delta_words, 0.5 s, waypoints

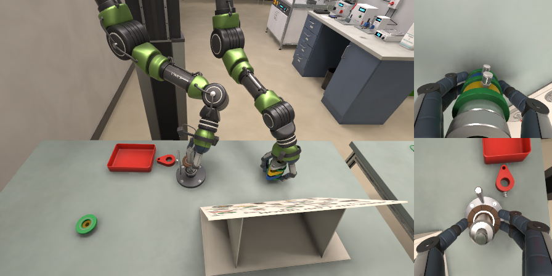R -33 540 433, -34 94 -1, -3 0 100, 50, tips 0 -33 145, 12 34 146, -12 33 146. L 280 604 436, -6 100 -5, 74 1 -68, 49, tips 0 33 145, 12 -33 146, -12 -34 146. Base. Camera 1482, 3 70 71, 100 -4 0

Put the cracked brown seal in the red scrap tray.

R left 5 up 97 away 2 cw 2 close 15t500513497i500489498m500489498 L up 1 close 15t500484496i500512498m500513497 B500500500
